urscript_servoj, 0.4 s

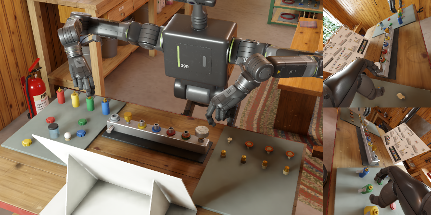R joints 139 82 -114 111 114 -67 -22, 435 -328 99, 0 1 -100, 65 76 1, 43, tips 15 18 124, 24 75 125, 6 75 125, -10 40 66, -22 39 59. L joints 129 65 -101 112 111 -63 -7, 465 216 124, 0 0 -100, -60 80 0, 42, tips 15 -18 124, 24 -75 125, 6 -75 125, -10 -40 66, -21 -39 60. Torso joints 181. Base. Camera 1540 442 896, -77 -32 -56, -38 92 0
servoj([2.4242, 1.4328, -1.9853, 1.9425, 1.9875, -1.1766, -0.3774]) # right
rq_move(142) # right
set_thumb([0.015, 0.018, 0.124]) # right
set_index([0.024, 0.075, 0.125]) # right
set_middle([0.006, 0.075, 0.125]) # right
set_ring([-0.010, 0.040, 0.066]) # right
set_little([-0.022, 0.039, 0.059]) # right
servoj([2.2436, 1.1392, -1.7715, 1.9475, 1.9409, -1.0918, -0.1254]) # left
rq_move(143) # left
set_thumb([0.015, -0.018, 0.124]) # left
set_index([0.024, -0.075, 0.125]) # left
set_middle([0.006, -0.075, 0.125]) # left
set_ring([-0.010, -0.040, 0.066]) # left
set_little([-0.021, -0.039, 0.060]) # left
set_torso([0.181])
set_base([0.000, 0.000, 0.0000])

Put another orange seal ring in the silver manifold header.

set_thumb([0.015, 0.017, 0.124]) # right
set_little([-0.021, 0.039, 0.059]) # right
servoj([2.1420, 1.2855, -1.7161, 1.8614, 2.1412, -1.2594, -0.6727]) # left
set_little([-0.021, -0.039, 0.059]) # left
set_base([0.000, 0.000, 0.0001])
